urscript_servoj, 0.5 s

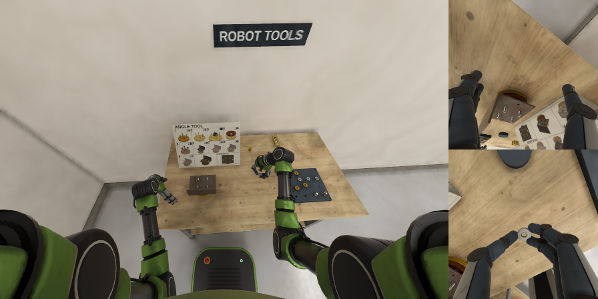R joints 6 8 99 36 -91 117, 541 -208 107, -1 -1 -100, -46 -89 1, 13, tips 0 -17 146, 12 16 147, -12 11 146. L joints 20 -13 119 5 -63 -165, 447 306 97, 13 -22 -97, 86 50 0, 126, tips 0 75 145, 12 -74 147, -12 -74 147. Torso joints 710. Base. Head 0 52. Camera 108 0 889, 62 0 -78, 0 -100 0
servoj([0.1133, 0.1476, 1.7252, 0.6356, -1.5821, 2.0421]) # right
rq_move(228) # right
set_thumb([0.000, -0.017, 0.146]) # right
set_index([0.012, 0.016, 0.147]) # right
set_middle([-0.012, 0.011, 0.146]) # right
servoj([0.3469, -0.2288, 2.0716, 0.0889, -1.1068, -2.8734]) # left
rq_move(0) # left
set_thumb([0.000, 0.075, 0.145]) # left
set_index([0.012, -0.074, 0.147]) # left
set_middle([-0.012, -0.074, 0.147]) # left
set_torso([0.710])
set_base([0.000, 0.000, 0.0000])
set_head([0.0008, 0.9009])

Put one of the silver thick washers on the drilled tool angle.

servoj([-0.2052, 0.1753, 1.6850, 0.5796, -1.4544, 2.1900]) # right
rq_move(254) # right
set_thumb([0.000, -0.013, 0.144]) # right
set_index([0.012, 0.011, 0.145]) # right
servoj([0.3476, -0.2288, 2.0715, 0.0900, -1.1066, -2.8740]) # left
set_base([0.000, 0.000, 0.0002])
set_head([-0.0006, 0.9005])
